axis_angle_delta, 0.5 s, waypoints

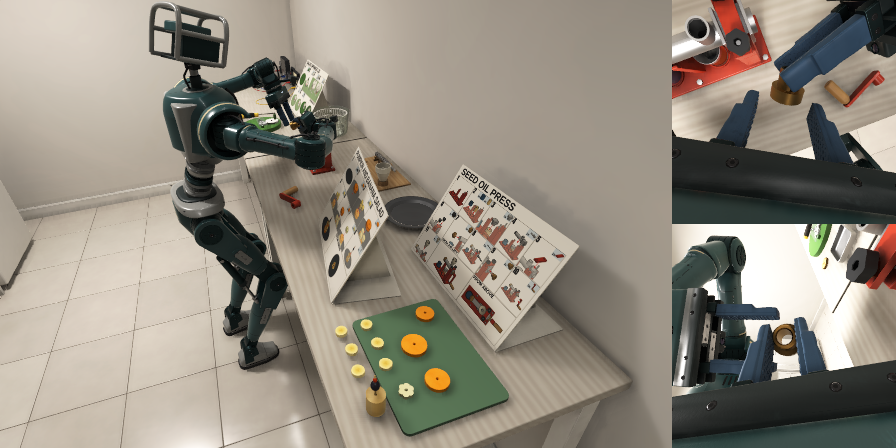R 367 -59 237, -9 99 -13, 40 -8 -91, 22. L 338 -30 249, 25 -24 -94, -70 -72 0, 51. Base. Camera -249 -1486 785, 39 74 -55, 87 -50 -5

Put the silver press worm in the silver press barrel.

right position: 0.0 0.0 0.0; rotation: 0.97 0.22 0.12 0.1; gripper: 1.5
left position: 0.9 -1.0 -2.3; rotation: 0.32 0.44 0.84 0.2; gripper: 4.8
base: 0.0 0.0 0.0
